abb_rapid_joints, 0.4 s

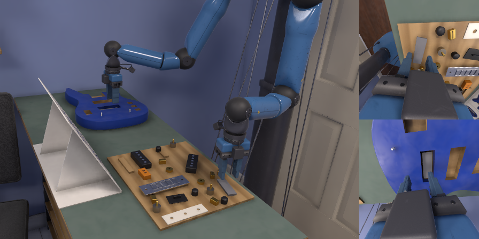R joints 19 18 84 0 -102 -24, 521 -372 100, 0 0 -100, 7 -100 1, 47. L joints 17 -5 106 0 -102 60, 390 311 65, 0 0 -100, 98 -22 0, 39. Torso joints 819. Base. Camera 1053 1020 652, -50 -77 -40, -85 51 7
T_ROB_R: MoveAbsJ [19.4,18.3,84.0,-0.2,-102.0,-23.7], vmax, fine, tool0;
T_ROB_R: g_MoveTo 46.8;
T_ROB_L: MoveAbsJ [17.0,-4.8,106.5,-0.1,-101.8,60.4], vmax, fine, tool0;
T_ROB_L: g_MoveTo 38.8;
Set_torso [819.0];
Set_base [0.0,0.0,0.0];

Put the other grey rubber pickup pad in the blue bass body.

T_ROB_R: MoveAbsJ [15.4,15.7,89.4,0.1,-105.0,-25.9], vmax, fine, tool0;
T_ROB_L: MoveAbsJ [17.2,-5.2,102.5,-0.1,-97.3,60.2], vmax, fine, tool0;
Set_base [-0.1,0.0,0.0];
